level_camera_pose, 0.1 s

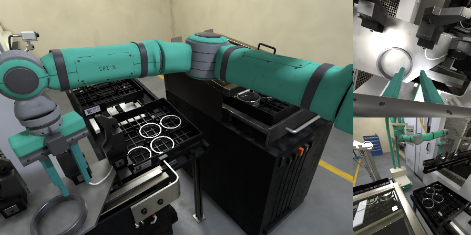R -276 383 343, 0 100 0, 73 0 69, 42. Camera 1429, -5 54 84, 100 9 0
R431596336500600500573500569042

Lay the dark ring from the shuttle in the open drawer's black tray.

R431597336500600500573500569042
